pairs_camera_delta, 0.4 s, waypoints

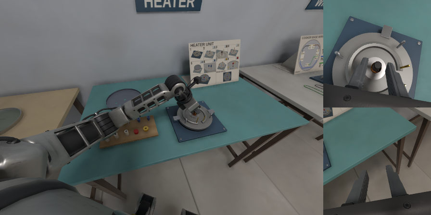R 535 116 260, 11 -7 99, 99 10 -10, 34. L 167 7 534, 57 41 71, 35 66 -66, 34. Base. Head 17 44. Camera 1256, 0 -72 -70

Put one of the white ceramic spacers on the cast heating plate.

R: position x=+0 y=+0 z=+0 rotation rx=+0.0 ry=-0.1 rz=+0.0 | L: position x=-121 y=-49 z=-26 rotation rx=-1.1 ry=-13.3 rz=-11.8 | base forward=+0 left=+0 turn_left=+0.0
